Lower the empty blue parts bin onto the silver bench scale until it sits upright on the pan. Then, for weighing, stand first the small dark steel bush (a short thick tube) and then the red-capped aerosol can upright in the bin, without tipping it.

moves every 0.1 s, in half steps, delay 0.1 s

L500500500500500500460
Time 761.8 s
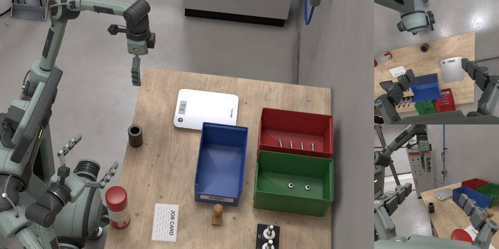C556 R439858468554507584580527447116e414934390 L465860543500600500514500599116e405839588

L507504497500494498460
L520512494499482496460e516508503
L535520489497466493500e531516510
L550528485496450489460e537518511
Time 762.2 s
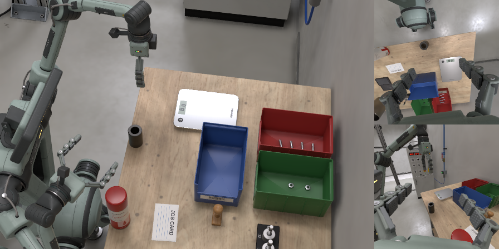C556 R439858468554507584580527447116e414934390 L471863542504600499495501600089e408841589

L553530482494440487460e536520513
L548528483491436486472e535522517
L546526485489434486500e522516513
L544524486487434485500e515512509
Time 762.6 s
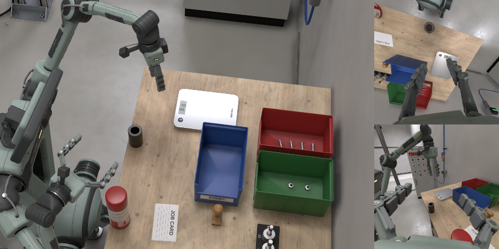C556 R439858468554507584580527447116e414934390 L481869538514599498454508588054e415845591

L540522485486434487500e514512511
L537520487484434487500e516514511
L537522487482436486500e512512511
L537520487480436488500e512514513
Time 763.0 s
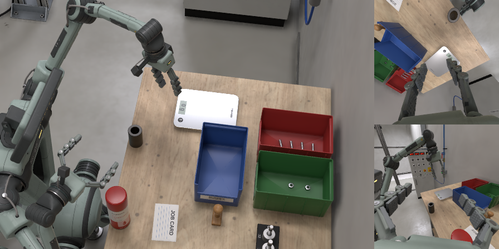C556 R439858468554507584580527447116e414934390 L489874535525597497419523554054e418848593

L537520489478436487500e512512511
L537520489476436487500e512514513
L535520487474438489500
L535520487472440488500e510510510
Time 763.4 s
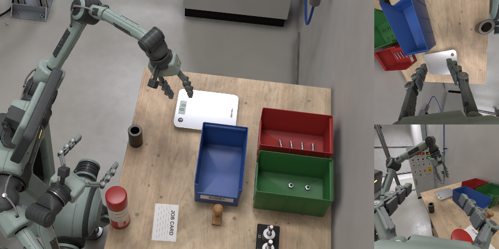C556 R439858468554507584580527447116e414934390 L497878533536593495407536505054e421850595

L537520489472440488500e512512511
L537520489470440488500
L537522489467440489500
L537522489465442489500e513514507
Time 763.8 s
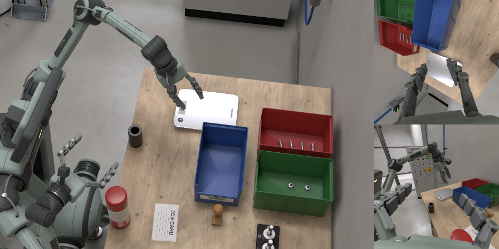C556 R439858468554507584580527447116e414934390 L506883530547588493420539455054e423851596

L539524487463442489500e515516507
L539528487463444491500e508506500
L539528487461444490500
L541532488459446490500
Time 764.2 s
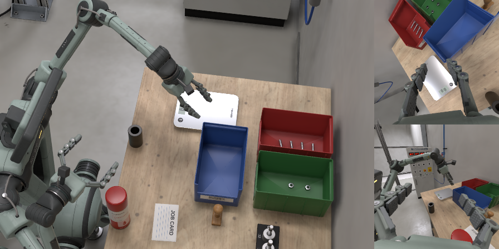C556 R439858468554507584580527447116e414934390 L515890527558581492455523414054e425853596

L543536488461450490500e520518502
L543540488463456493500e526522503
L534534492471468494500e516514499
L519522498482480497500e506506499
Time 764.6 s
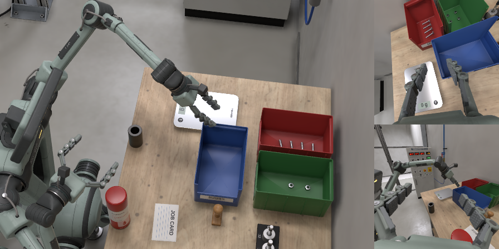C556 R439858468554507584580527447116e414934390 L523897525564576491482503402054e429857596

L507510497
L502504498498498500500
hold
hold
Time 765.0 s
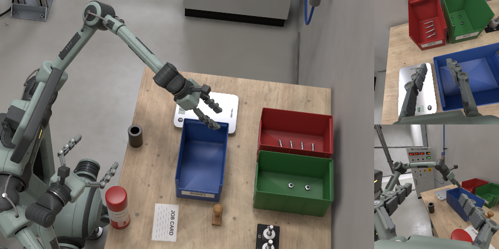C556 R439858468554507584580527447116e414934390 L524898525565575490486500401054e430857596

L498500502
L489496504
L474488507
L449480512500498502500
L429480517e474500540
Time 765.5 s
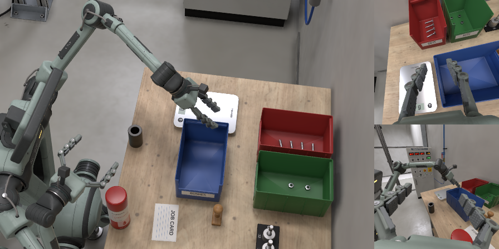C556 R439858468554507584580527447116e414934390 L518896526565576491486500401054e426856599

L438494516502498502500e482510539
L459514512
L485520505
L500514502
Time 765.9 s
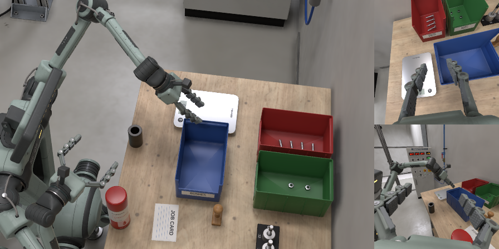C556 R439858468554507584580527447116e414934390 L508897529564576492487500401054e423857605

L502510498
L500504498500500502500
L500500500
hold
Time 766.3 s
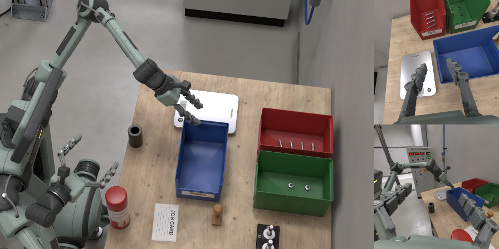C556 R439858468554507584580527447116e414934390 L509898529564577492487500401054e424858605

L502502500
L504508499
L509516498
L518532493
